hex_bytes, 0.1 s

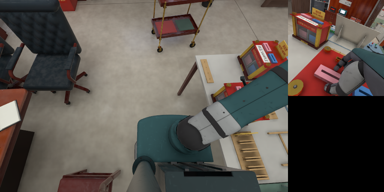R 619 714 343, -2 93 37, 100 0 5, 26, tips 16 18 124, 16 75 125, 7 44 73. Base. Head 0 66. Camera 1716, 0 91 41, 100 0 0

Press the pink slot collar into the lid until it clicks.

800800800800800800B46800800800800800800800800800800800800800800
